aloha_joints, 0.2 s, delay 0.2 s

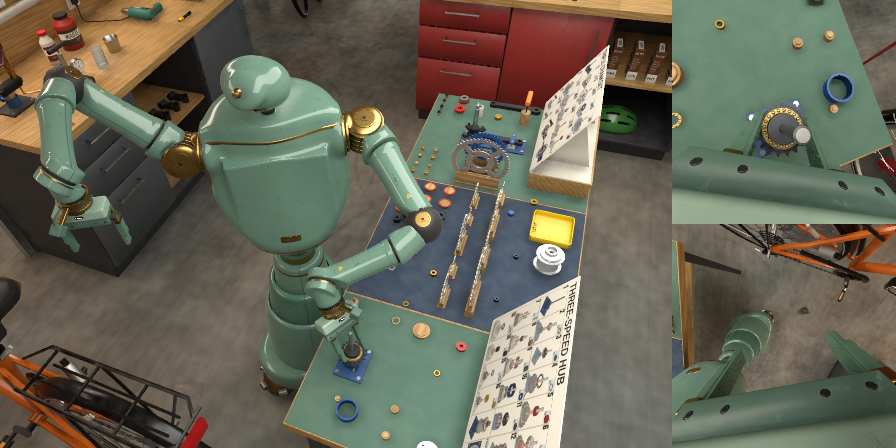R joints 18 138 -9 116 164 -94 39, 306 -420 1271, 0 0 -100, 0 -100 0, 110. L joints 76 24 -102 101 75 -106 -30, 485 126 925, 43 26 -87, 51 -86 0, 54. Torso joints 408. Base. Camera 1167 89 2143, -68 3 -73, 13 99 -8
[1.333, 0.412, -1.787, 1.755, 1.315, -1.841, -0.523, 0.49, 0.307, 2.404, -0.160, 2.025, 2.860, -1.634, 0.681, 1.00, 0.408, 0.000, 0.000, 0.000]

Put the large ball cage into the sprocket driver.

[1.331, 0.412, -1.788, 1.755, 1.311, -1.840, -0.521, 0.62, 0.307, 2.404, -0.160, 2.025, 2.860, -1.634, 0.681, 1.00, 0.408, 0.000, 0.000, 0.000]
